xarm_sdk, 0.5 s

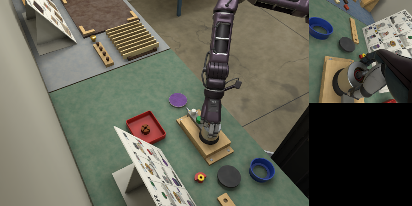R 447 -190 98, -1 -1 -100, 60 80 -1, 56, tips 12 5 104, 20 74 105, 5 73 105, -8 33 50, -18 33 45. Base. Camera 871 156 861, -31 -55 -78, -87 49 0
arm.set_servo_cartesian([447.3, -190.1, 98.5, -179.3, 0.0, 143.1])
arm.set_gripper_position(592)
arm.move_thumb(11.8, 5.0, 104.5)
arm.move_index(19.8, 74.2, 105.5)
arm.move_middle(5.2, 73.3, 105.3)
arm.move_ring(-8.1, 33.3, 50.0)
arm.move_little(-17.9, 33.4, 44.9)
base.move(0.0, 0.0, 0.0)

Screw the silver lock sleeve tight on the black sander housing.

arm.set_servo_cartesian([446.0, -188.8, 98.7, -179.3, -0.2, 110.7])
arm.set_gripper_position(441)
arm.move_thumb(14.6, 11.4, 104.2)
arm.move_index(19.8, 73.2, 105.5)
arm.move_middle(5.1, 68.3, 104.4)
arm.move_ring(-8.1, 35.6, 49.3)
arm.move_little(-18.1, 34.1, 45.1)
base.move(0.1, -0.1, 0.0)
